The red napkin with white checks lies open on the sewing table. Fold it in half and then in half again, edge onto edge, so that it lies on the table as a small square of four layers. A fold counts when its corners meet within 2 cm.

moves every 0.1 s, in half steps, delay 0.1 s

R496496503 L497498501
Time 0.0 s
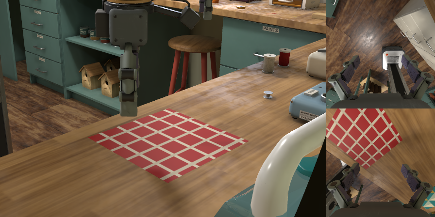C523 R489562403500600500503500400106e421460395 L533562580500600500503500400106e451511577

R497506521500514500500
R497522554500536500500
R498540589500556500500
R502550611498564499500
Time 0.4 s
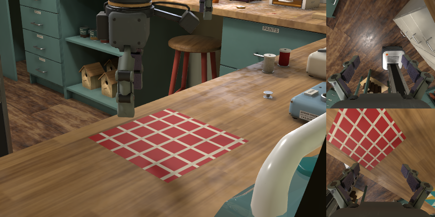C523 R489567413500600501481500402106e415475400 L532562579500600500503500400106e451511577

R506558616498568499500
R508560608498568499500
R507558586498568499500
R502550561500566500500
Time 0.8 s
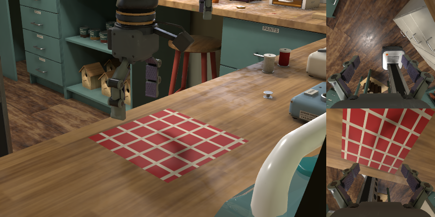C523 R490577429500600500447500415106e411501420 L532562580500600500503500400106e451511577

R498536536501552498500
L497498501
hold
R497500501
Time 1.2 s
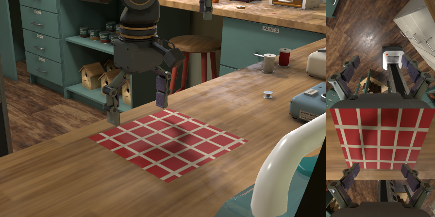C523 R490582433500600500429500430106e411506427 L532562580500600500503500400106e451511577

R499498502500500500500
hold
hold
hold
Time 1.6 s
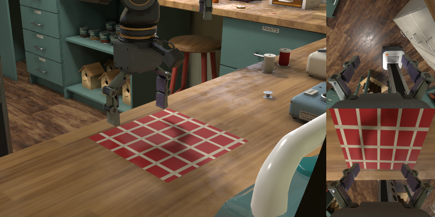C523 R490582433500600500429500430106e411506427 L533562580500600500503500400106e451511577

hold
hold
R496496500
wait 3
R497510501
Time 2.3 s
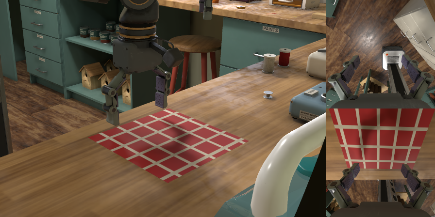C523 R490581433500600500429500430106e411506427 L533562580500600500503500400106e451511577

R498522499
R499528497
R500522500498500499500
R499514502
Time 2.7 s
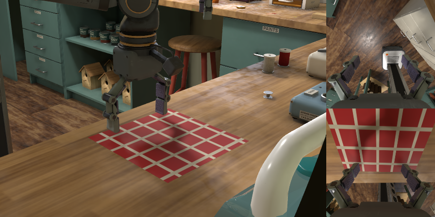C523 R490586433500600500429500430106e411508429 L533562580500600500503500400106e451511577

hold
R497500501
hold
hold
R497502501
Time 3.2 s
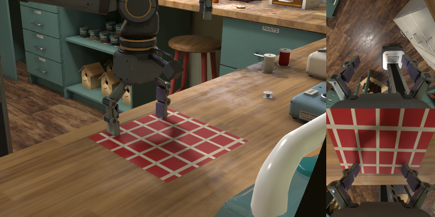C523 R490587433500600500429500430106e411508430 L533562580500600500503500400106e451511577

R497506501
hold
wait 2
R495504504
R492504507
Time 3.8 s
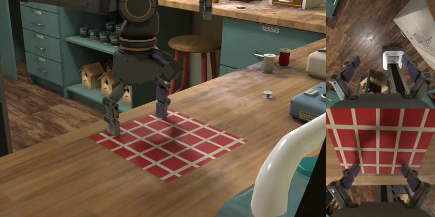C523 R490587433500600500429500430106e411508430 L532562580500600500503500400106e452511577

R487502511
R482502515500498500500
R480502516
R479502518500498500500
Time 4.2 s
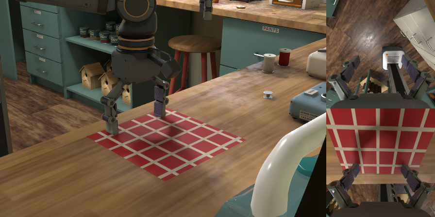C523 R489587435500600499429500430106e409508431 L533562580500600500503500400106e451511577

R480502516500498500500
R480502516
R481504514500498500500
R480504516
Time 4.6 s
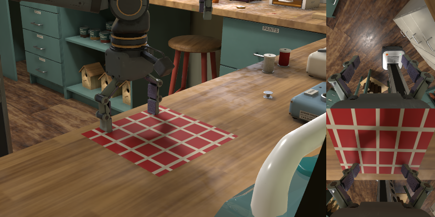C523 R485587437501600499430500429106e406508431 L532562580500600500503500400106e451511577

R480504516502498501500
R479502518
R478502515500498500500
R478502515500498500500
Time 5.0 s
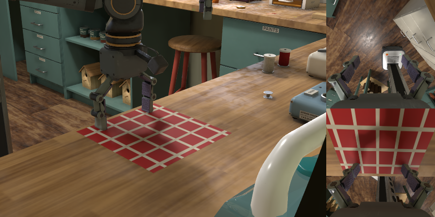C523 R483587440500600500431500428106e404508432 L532562580500600500503500400106e452511577

R480502516
R480502516499498502500
R480504516
R480504516500498500500
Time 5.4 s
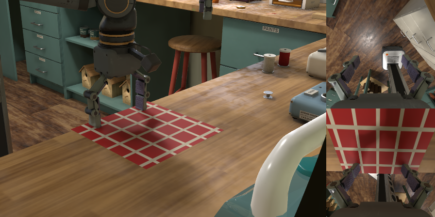C523 R480587442500600499432500427106e401508434 L532562580500600500503500400106e452511577

R481504514
R482502511
R489494508
R494484503
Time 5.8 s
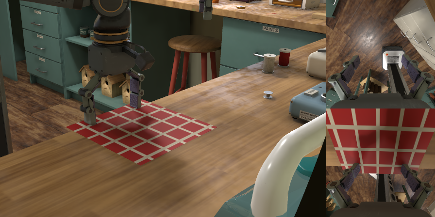C523 R477587445501600499432500427106e398508435 L532562580500600500503500400106e452511577

R497468501
R497456501499496502495
R494458499498480503500
R492466498494460506489
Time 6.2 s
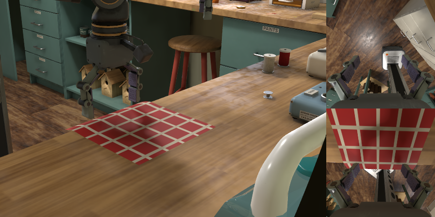C523 R476581445500600499433499426105e398506431 L533562580500600500503500400106e452511577

R489474496489442508500
R488478498484432507495
R486480497482430508500
R484482496480430507494
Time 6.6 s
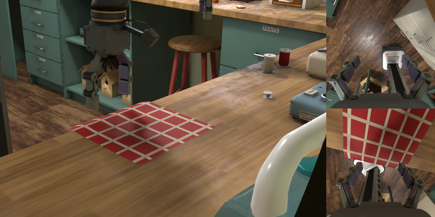C523 R475576444498600490468490406090e397507434 L533562580500600500503500400106e452511577

R484486496476430505500
R481490496474430501495
R481494496471432498500
R481496496471432495496
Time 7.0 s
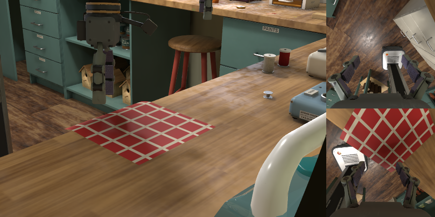C523 R472575443503597476510476404080e390508443 L533562580500600500503500400106e452511577

R481498496470432492500
R480502495467434489496
R477506496468436484500
R477508496468438480500
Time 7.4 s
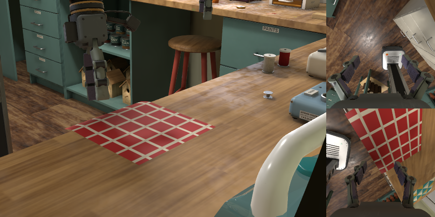C523 R469575442521590463545457422072e378505454 L532562580500600500503500400106e452511577

R480508495472444480500
R481508496479454481500
R488506498487472486500
R493504501495488493497
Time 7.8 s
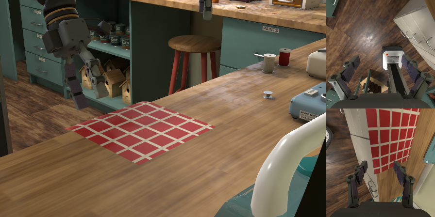C523 R466576441540582460559443443072e368497457 L532562580500600500503500400106e452511577

hold
R499500502500500500497
hold
hold
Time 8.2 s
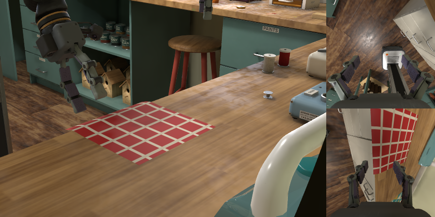C523 R466577441543581460560441445069e368496458 L533562580500600500503500400106e452511577

hold
R502514497495502493500
R506530494491502488500
R512544491
R518546485
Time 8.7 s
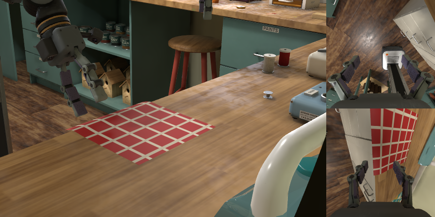C523 R466580440546578457557437447069e369498461 L532562580500600500503500400106e452511577

R525534475498500499500
R527516472498500499489
R515494485
R496480503500500500469
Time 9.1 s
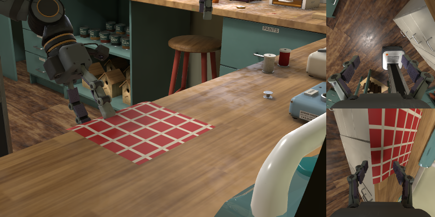C523 R471585436547576456556435448062e374502457 L533562580500600500503500400106e452511577

R483474514
R481476517500500500468
R482484515
R487492511500500500469
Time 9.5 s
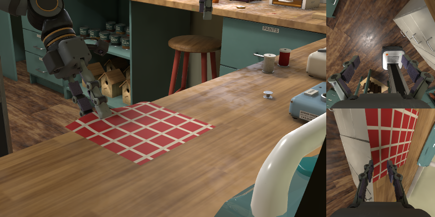C523 R469582438547576456556436448026e371500459 L532562580500600500503500400106e452511577

R489500508
R492504507
hold
R495500504
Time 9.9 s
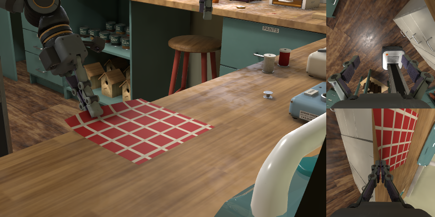C523 R467582440547577456556436448002e370499461 L533562580500600500503500400106e452511577

hold
hold
hold
hold
R501496498504502505500
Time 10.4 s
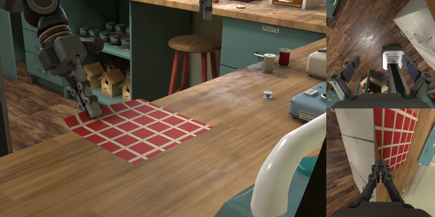C523 R467582440547577456556436448001e369499462 L533562580500600500503500400106e452511577

R502494497510502510500
R506490494518500517500
R504490493524500523500
R507488492527500526500
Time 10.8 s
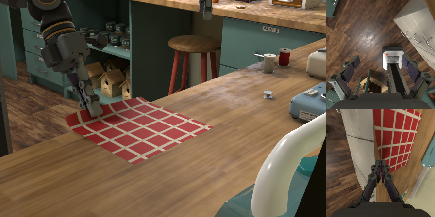C523 R468581439538585464562448441002e372499452 L532562580500600500503500400106e452511577

R507488492527500529500
R507488492527498529500
R506488494526498531500
R506488494528500532500
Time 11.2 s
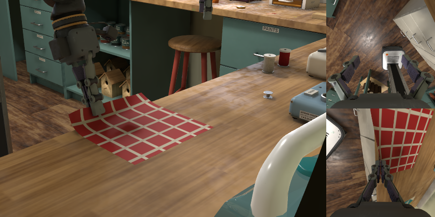C523 R469579438522595479569469435001e381498433 L533562580500600500503500400106e452511577

R507488492529500530500
R507490492529500530500
R505490491527500529500
R507490492527502529500
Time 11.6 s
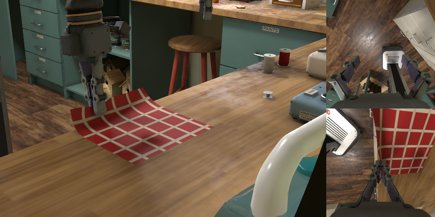C523 R471578437507600493573490432001e394493418 L533562580500600500503500400106e452511577

R507488492527502529500
R508486491527500529500
R510484490527500529500
R512476486527500529500
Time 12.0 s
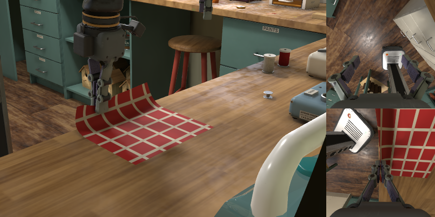C523 R473575435487598512571518432001e404492412 L533562580500600500503500400106e451511577

R516464484527500529500
R523452479525500525500
R532446472522500522500
R539450462516500516500
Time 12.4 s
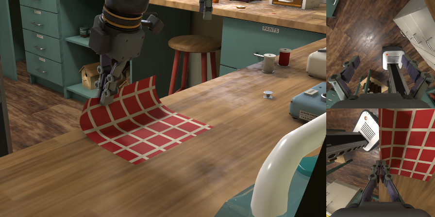C523 R477569431474593525567537436001e414492411 L533562580500600500503500400106e451511577

R546458455511500513500
R551474450504502505500
R552488449497502498500
R552502449492500493500
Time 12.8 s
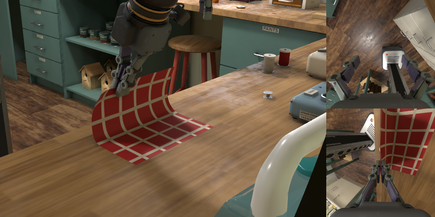C523 R486563422469590530565543437001e424494412 L533562579500600500503500400106e451511577

R552514449491500492500
R546532455492500493500
R541548459492500493500
R532560467491500492500
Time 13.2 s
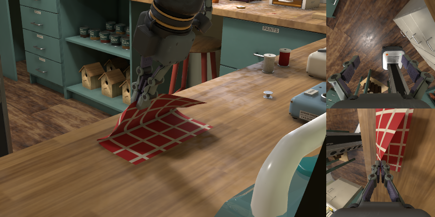C523 R495568414472592528566539436001e433498417 L532562580500600500503500400106e451511577

R525566475487500490500
R516560484487500490500
R508548491489500491500
R502528497
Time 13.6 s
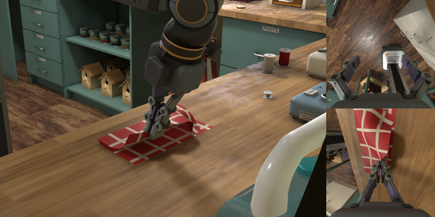C523 R499579410477595522568532434001e437501422 L533562580500600500503500400106e451511577

R498512499
hold
hold
hold
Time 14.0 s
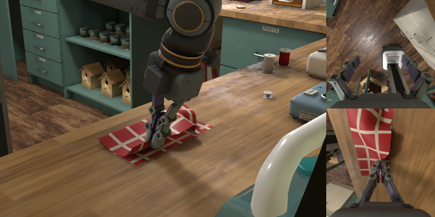C523 R499580410478595521568531434001e437502422 L533562580500600500503500400106e451511577

hold
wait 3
R497498501500500500518
hold
hold
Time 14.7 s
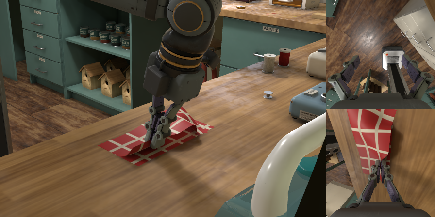C523 R498581410477595521568531434006e437501422 L533562580500600500503500400106e451511577

hold
R498496503
hold
R499492502500500500503
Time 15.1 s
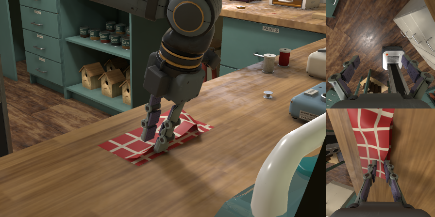C523 R499580410478595521568531434020e437502422 L533562580500600500503500400106e451511577

R504480497
R506464494499506497524
R507450495496520495500
R503448502492536493535
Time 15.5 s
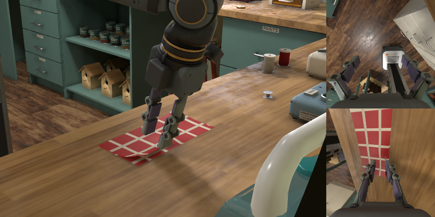C523 R500574409481596521564529429046e436500420 L533562580499600500503500400106e451511577

R500460509489552491500
R496476516485562489523
R495490518484568491500
R496496519483570493517
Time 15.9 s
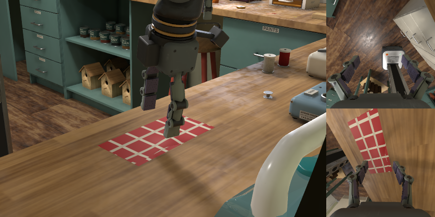C523 R500571410492598517539519410076e426495413 L532562580500600500503500400106e451511577

R496502519487570495500
R496504519486570497514
R495506518488570498500
R495508518488570500511
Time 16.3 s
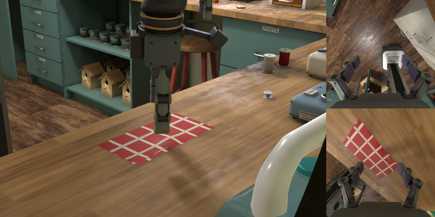C523 R500572413500600510498510400094e421494412 L533562580499600500503500400106e451511577

R492510518490570501500
R494512519489572503506
R492514518491572504500
R492514518494568503500
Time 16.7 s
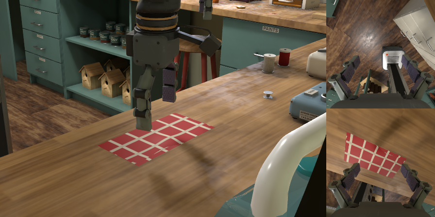C523 R499574417501600502450502413105e419498415 L533562580500600500503500400106e451511577

R493512517494558503500
R492508514496544503500
R495504509497524501500
hold
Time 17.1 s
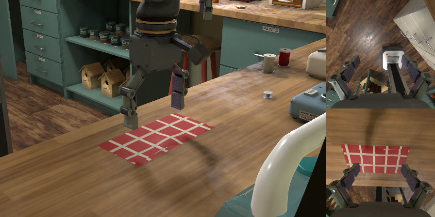C523 R498576419500600500431500428105e418501418 L533562580500600500503500400106e451511577

hold
R497498501500500500500
hold
R501506507
R504528521500498500500
R508546530502496501500
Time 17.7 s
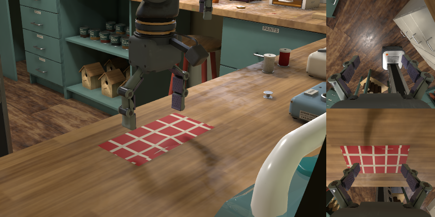C523 R498578419500600500430500428105e419502420 L532562580500600500503500400106e451511577

R505548524
R502536513
R498524503
R497514501
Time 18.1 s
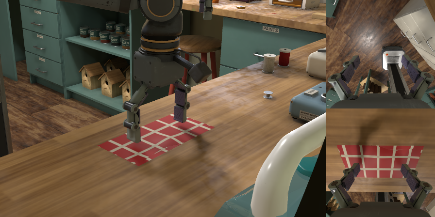C523 R499585422499600501432500427105e421507427 L533562580500600500503500400106e451511577

R497506501499496497500
R496502503498490499500
R495502504500484500500
R494502503500478500500
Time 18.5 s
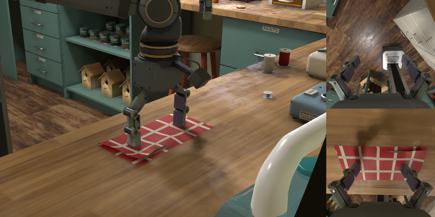C523 R499586423500600500435500424105e421508428 L532562580500600500503500400106e451511577

R493502505500476500500
R491502504500474500500
R493502505500474500500
R493500505500474500500
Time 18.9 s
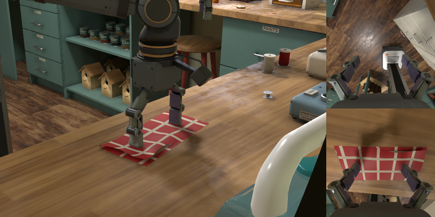C523 R498586423500600500447500415106e420508427 L532562580500600500503500400106e451511577

R493502505500476500500
R493502505500476500500
R491502504500476500500
R491502504500474500500
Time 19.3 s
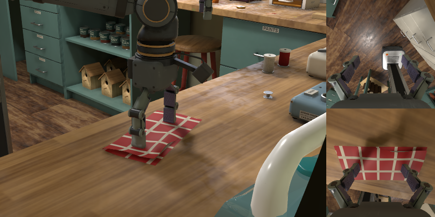C523 R498586424500600500458500409105e419508428 L532562580500600500503500400106e451511577

R491502504500474500500
R493502505500474500500
R493502505500476500500
R493500505500476500500
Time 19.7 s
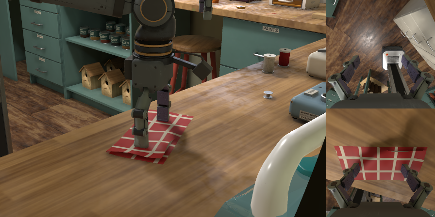C523 R497586425500600500474500403105e418508428 L532562580500600500503500400106e451511577

R493500505502476501500
R493502505502474501500
R493502505500474500500
R492502507500474500500
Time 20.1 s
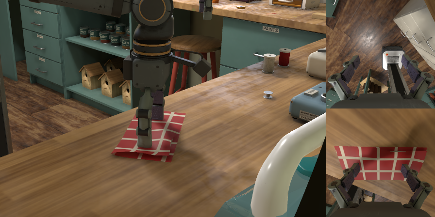C523 R496586425500600500487500401105e418508428 L532562580500600500503500400106e451511577

R490502506500476500500
R490502506500476500500
R493500505500474500500
R493500505502474501500
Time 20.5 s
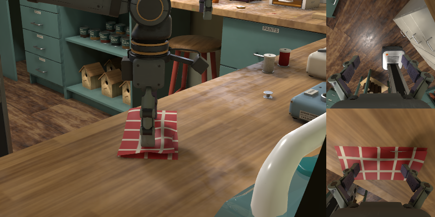C523 R495586426500600500504500400105e416508428 L532562580500600500503500400106e451511577

R493502505502474501500
R492502507500476500500
R492502507500476500500
R492502507500476500500
